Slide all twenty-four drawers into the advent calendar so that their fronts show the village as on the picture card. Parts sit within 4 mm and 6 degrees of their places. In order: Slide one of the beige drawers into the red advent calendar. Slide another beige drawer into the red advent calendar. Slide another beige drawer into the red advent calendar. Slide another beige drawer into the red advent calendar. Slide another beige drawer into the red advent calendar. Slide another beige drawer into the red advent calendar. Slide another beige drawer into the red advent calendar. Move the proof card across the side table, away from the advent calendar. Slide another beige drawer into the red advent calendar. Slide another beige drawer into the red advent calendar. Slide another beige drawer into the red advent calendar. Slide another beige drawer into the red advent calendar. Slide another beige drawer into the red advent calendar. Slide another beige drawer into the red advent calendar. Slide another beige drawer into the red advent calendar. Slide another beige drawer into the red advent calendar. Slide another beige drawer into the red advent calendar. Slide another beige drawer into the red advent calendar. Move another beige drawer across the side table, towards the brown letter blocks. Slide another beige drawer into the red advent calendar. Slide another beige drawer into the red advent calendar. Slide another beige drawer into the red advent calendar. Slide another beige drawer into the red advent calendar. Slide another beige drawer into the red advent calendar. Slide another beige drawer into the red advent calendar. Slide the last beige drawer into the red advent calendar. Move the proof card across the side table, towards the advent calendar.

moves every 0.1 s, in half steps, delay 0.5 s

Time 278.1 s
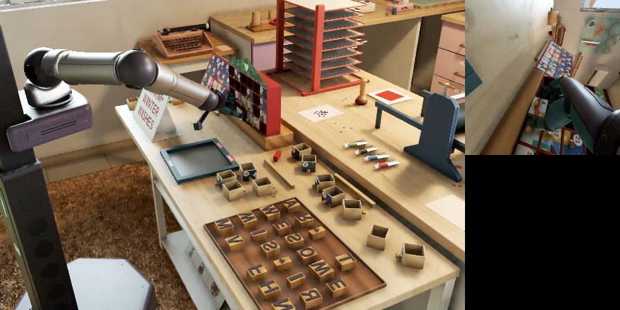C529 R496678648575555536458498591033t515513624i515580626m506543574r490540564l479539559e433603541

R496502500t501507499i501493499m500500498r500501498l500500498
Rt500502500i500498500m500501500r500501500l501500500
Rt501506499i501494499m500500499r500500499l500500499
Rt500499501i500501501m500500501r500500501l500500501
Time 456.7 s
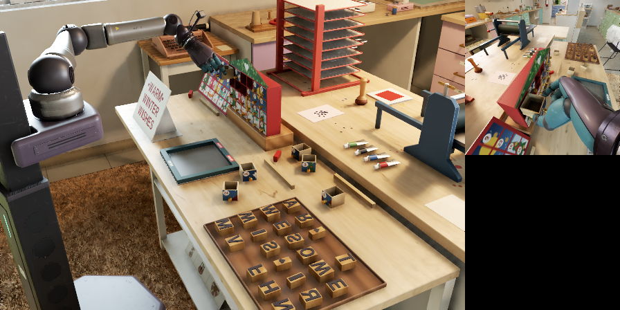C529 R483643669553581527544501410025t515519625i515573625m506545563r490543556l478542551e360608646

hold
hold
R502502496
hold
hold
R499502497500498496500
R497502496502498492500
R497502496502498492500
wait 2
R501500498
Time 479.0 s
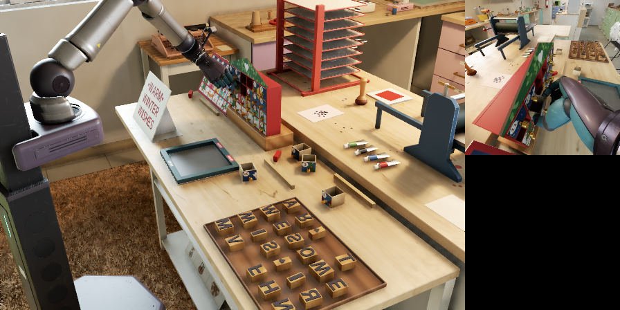C529 R495655661555579527544500410025t515518624i515572626m507545563r490543556l478542551e424563609

R502500496501500503500t501507499i501494499
Rt500501500i500501500
Rt500498500i500502500
R499502497500500500500t500496500i500505500
Rt500494500i500509500m500499503r500499502l500499501
Rt501495500i500507500m500499507r500497503l501498505
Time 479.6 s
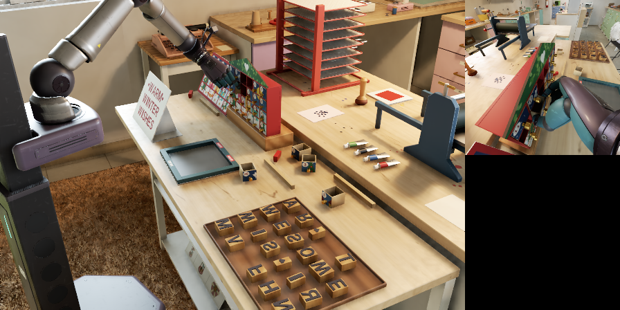C529 R495654661555579527544500410025t515518624i515572626m507545563r490543556l478542551e424563609

Rt501499500i500504500m500498507r500498506l500499504
Rm500499507r500499504l501498504
R494502495t500502500m500500505r500500503l500499504
R482502491r500500502l501499504
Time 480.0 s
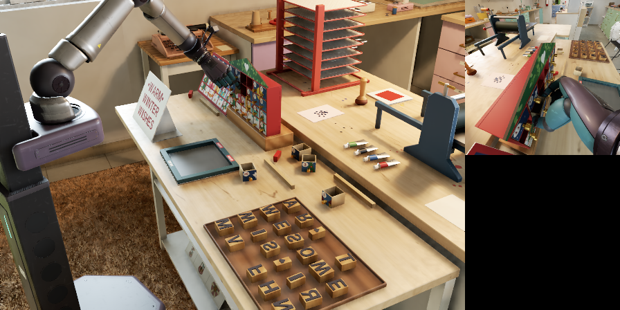C529 R496654661555579527543501410031t514514624i515575626m507545563r490543556l478542551e424563608

R472502488r500500502l500500503
R468504488r500500502
R471504490t500502500i500498500r500500503l500500501
Rt500507499i500493499m500500499r500500501l500500499
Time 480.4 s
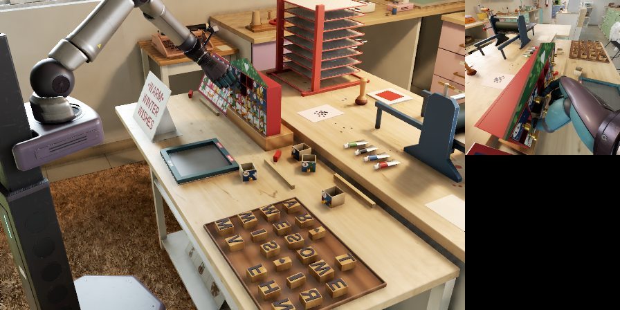C529 R495655661555579527543500410035t515512624i515581626m507543571r490541561l479539555e424563608

Rt500510500i500490500m499500501r500500502l500500501
R497502496t500511500i500488500
R503504499t500510500i500489500
R510502503t500509500i500495500
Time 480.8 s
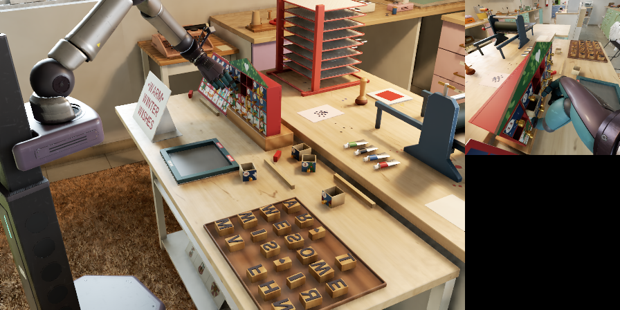C529 R491655660555579527544500410034t515513625i515581626m507544574r490540564l479539559e423561608

R517500506t500503500i500495500
R521500508t500503500
R522500509i500496499
R522500509t501507498i501492498m500500498r500500498l501500498
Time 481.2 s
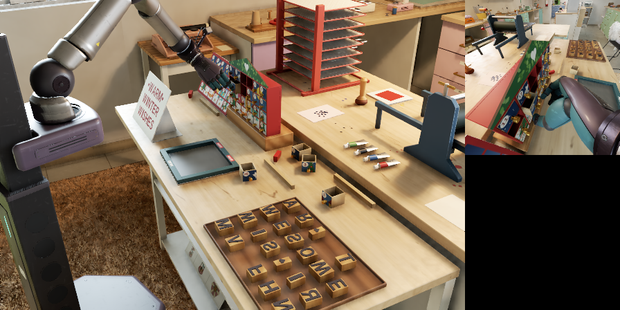C529 R490655659555579527544500410018t515523624i515570626m506544574r490540566l478539560e422561608

R519500507t500501500i500497500m501500500r499500500l501500500
R514500503t500505499i500495499m500500499r500500499l500500499
R509502500t501508498i501493498m500500497r500500497l500500498
R505502498i501494498
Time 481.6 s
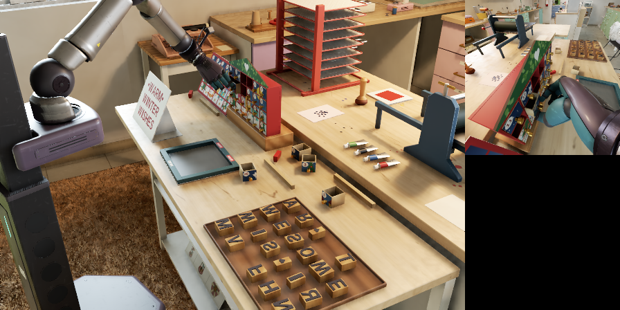C529 R492655661555579527544500410010t515529624i515564626m506544574r490540566l478539560e424563609

Rt500505498i500498499m500500497l501501497
Rt500503499i500503501m500500497r500500497l501501497
Rt500501500i499504501m500500497
Ri499504501r500501498l500501499
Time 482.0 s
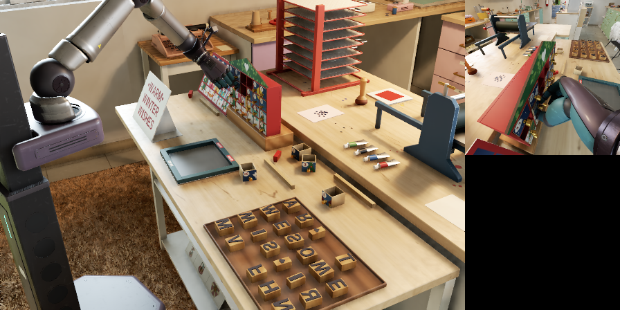C529 R495655662554579527544500410006t515530624i516559625m506544574r490540565l479539559e425564609

R499500497t499496501i498509502m500500502r500500503l500499502
R488498492i499509502
R477494484t500494501i499513502r500500502l500500502
R467490472i500506500m500500502r500500502l500500502
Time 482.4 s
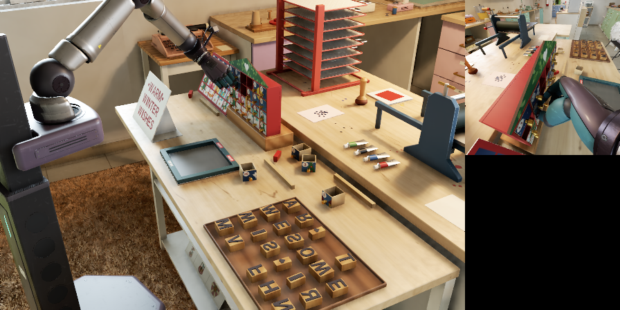C529 R496655662555579527544500410001t516534623i517555623m506544569r490540561l479540555e425564609

R464488461t500494500i500504499m500500502r500500502
R474492442t500494500i500502499m500500502l500500502
R487496424t500495500i500503500m500500502r500500502l500500502
R504502403t500495500i500505500m500500502
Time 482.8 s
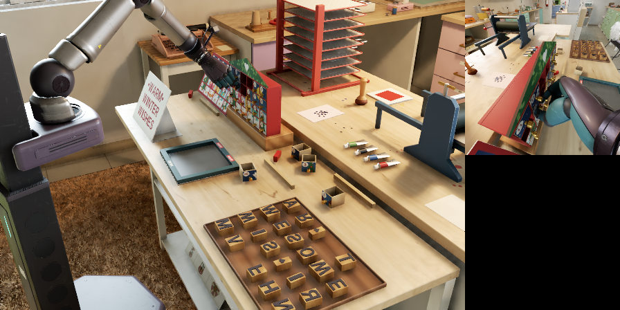C529 R495655662555579527543500410008t515530624i515564626m506544570r490540563l479539557e424563609

R516508389499500502500t500494500i500506500
R528512379
R532516375t500495500i499505500
R537516375i500503500
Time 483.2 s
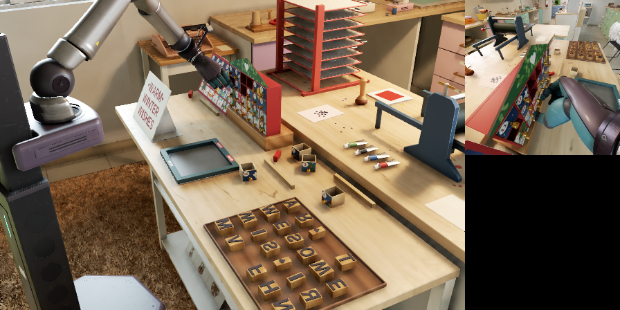C529 R490653655555579527544501410018t515524624i515570625m506544573r490540565l479539559e422557604

R540518377499498502500t500497500i500503500
R546518380
R550520380t500497500i500502500
R554518381
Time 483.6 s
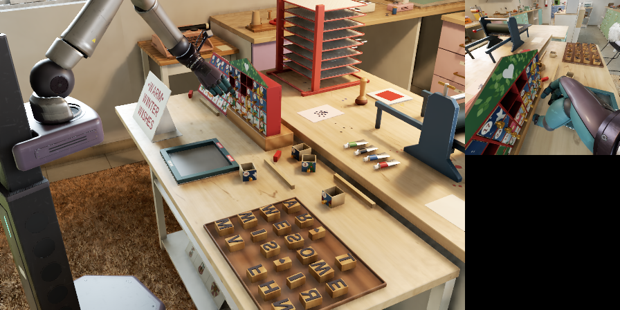C529 R493654637554580527544500410027t515518624i515576625m506544574r490540566l479539560e422551595

R558516381t500498500i500502500
R562516383
R564516387t500498500i500502500
R566516392499500502500
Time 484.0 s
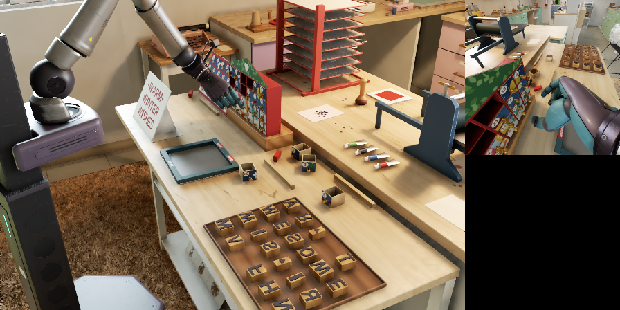C529 R499657616553580527545501411032t515515624i515579625m506544574r490540566l479539560e424548587

R567516395
R567518395
R571520392498498499500i500501500
R573518391
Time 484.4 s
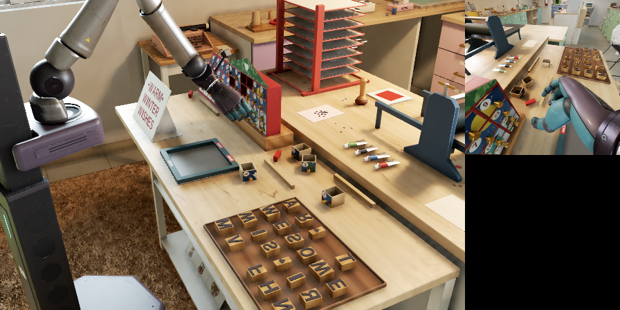C529 R509659597553580527545501411035t515513624i515581625m506544574r490540566l479539560e428549580

R576518391
R578514396500500500500
R578514400t500499500
R578516403500500500500
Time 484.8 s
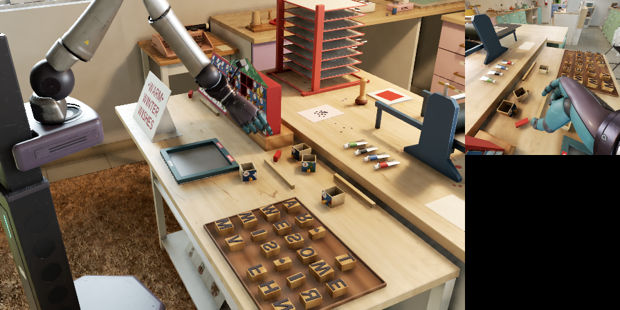C529 R521662579552581527545501411037t514511624i515582625m506544574r490540566l479539560e434552573

R578518405
R573520409
R568522415498498499500
R560524423
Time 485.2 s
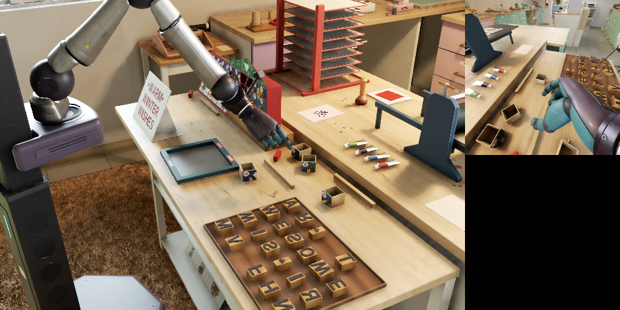C529 R534665561552581527546500411037t515511624i515583625m506544574r490540566l479539560e440558565

R551526430
R544528439500500500500
R537532449
R527536464
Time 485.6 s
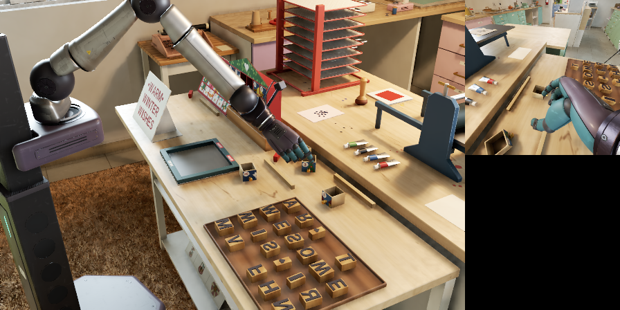C529 R548668545552581527546500411038t515510624i515583625m506544574r490540566l479539560e446567559

R516538477
R508538488
R503532495
R499522497
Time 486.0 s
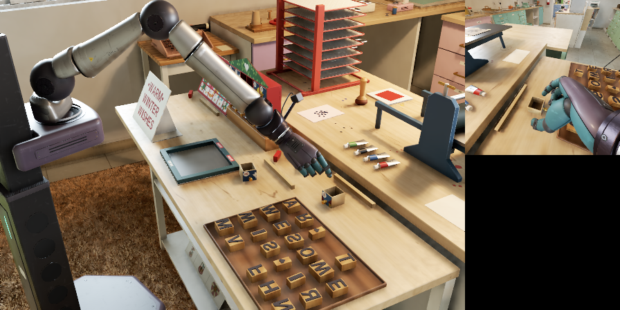C529 R557672533551582527547500412038t515510624i515583625m506544574r490540566l479539560e451577552

hold
hold
hold
hold
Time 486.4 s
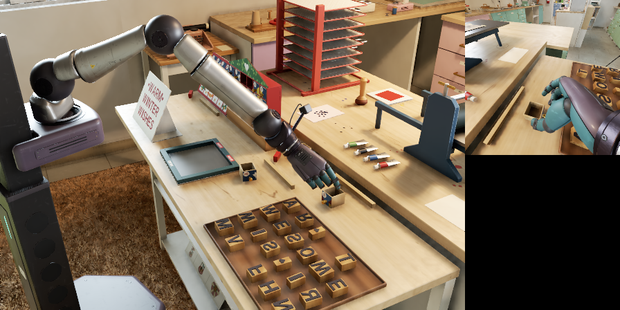C529 R560678529551582527547500412038t515510624i515583625m506544574r490540566l479539560e453583550

hold
R493502501
R492502503
hold
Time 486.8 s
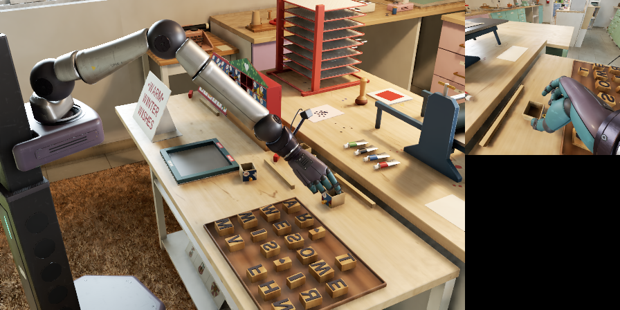C529 R561680529551582527547500411038t515510624i515583625m506544574r490540566l479539560e454584550

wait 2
R494510499
R495520502
R495530502
R496534503
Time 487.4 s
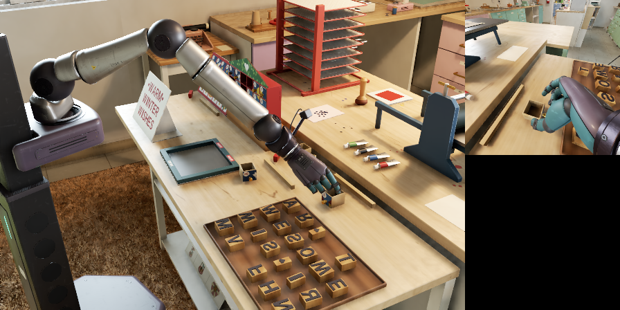C529 R560680530551582527547500412038t515510624i515583625m506544574r490540566l479539560e454584551

R497532501
R496532503
R496526503
R496522503
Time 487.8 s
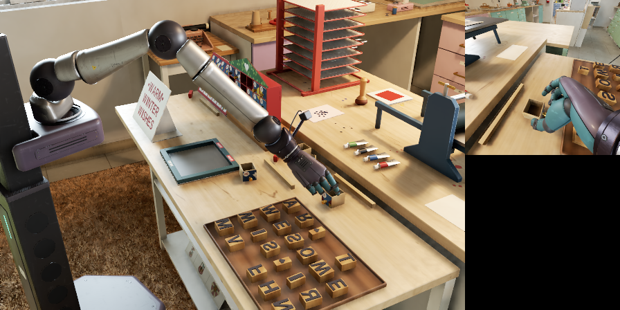C529 R560683530551582527547500412038t515510624i515583625m506544574r490540566l479539560e455586552

hold
hold
R496502500
hold
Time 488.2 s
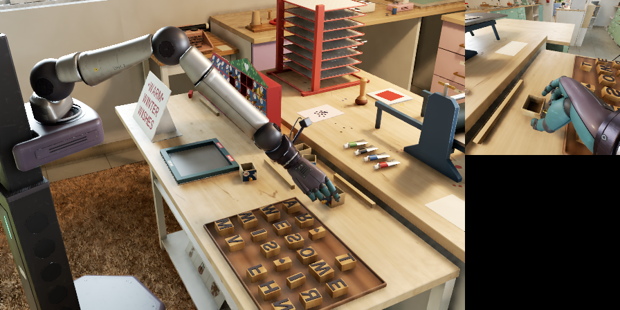C529 R561688530551582527547500411038t515510624i515583625m506544574r490540566l479539560e456590553

hold
Rt500505500i500494500
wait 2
Rt500504500i500495500
Rt500503500i500496500
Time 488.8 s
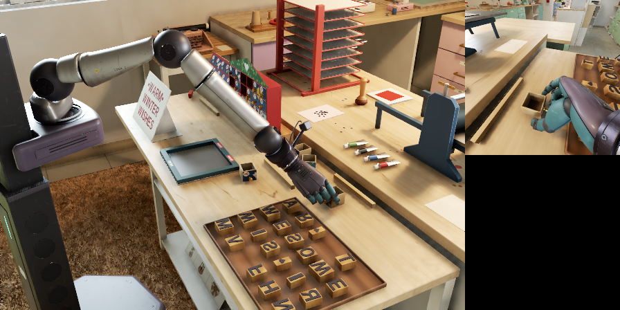C529 R561690530551582527547500411038t515510624i515583625m506544574r490540566l479539560e456591553

Rt500503500i500496500
Rt500504500i500496500
Rt500501500i500501500
Rt500504500i500497500l500500499
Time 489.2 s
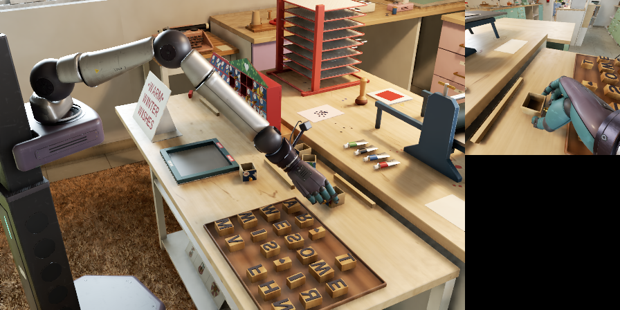C529 R561690530551582527546500411030t515515624i515577625m506544574r490540566l479539560e456592553

Rt501508499i501492499m500500497r500500497l500500497
Rt501511498i501488498l501500497
Rm500500497
Rt501512498i501487498m500500497r500500497l501501498
Rm500500497l500500498
R496498500m500500497r500500497l500500498
R494488499m500500497r499500497l500500498
